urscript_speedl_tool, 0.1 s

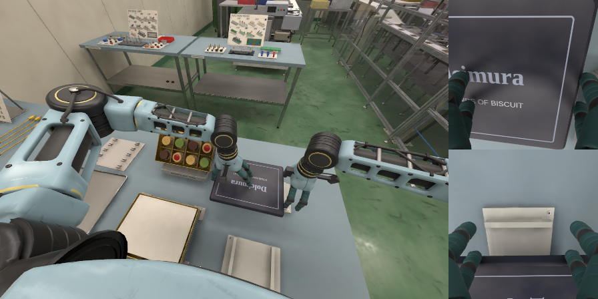R 235 493 227, 1 100 1, -23 1 -97, 100, tips 19 -58 131, 19 58 131, -19 58 131, -19 -58 131. L 28 485 277, 13 99 -2, -96 13 23, 112, tips 19 67 131, 19 -66 131, -19 -66 131, -19 68 131. Base. Head 15 50. Camera 1428, 0 77 64, 100 0 0

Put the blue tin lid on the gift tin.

speedl(in_tool([-0.011, 0.123, 0.001, 0.00, 0.00, 0.00]), a=5) # right
rq_move(28) # right
set_thumb([0.000, 0.000, 0.000]) # right
set_index([0.000, 0.000, 0.000]) # right
set_middle([0.000, 0.000, 0.000]) # right
set_ring([0.000, 0.000, 0.000]) # right
speedl(in_tool([0.129, 0.014, 0.001, 0.00, 0.00, 0.00]), a=5) # left
rq_move(22) # left
set_thumb([0.000, 0.000, 0.000]) # left
set_index([0.000, 0.000, 0.000]) # left
set_middle([0.000, 0.000, 0.000]) # left
set_ring([0.000, -0.012, -0.006]) # left
set_base([0.000, 0.000, 0.00])
set_head([0.00, 0.00])
